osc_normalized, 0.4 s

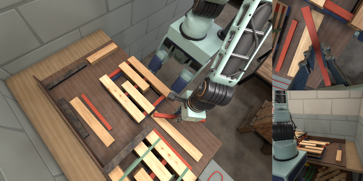R 408 247 937, -1 0 -100, -75 -66 1, 17. Base. Camera 686 197 1535, -34 -25 -91, -73 68 8

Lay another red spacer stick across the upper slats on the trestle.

[0.078, -0.234, 0.078, 0.005, -0.003, 0.442, 0.87, 0.000, 0.000, 0.000]
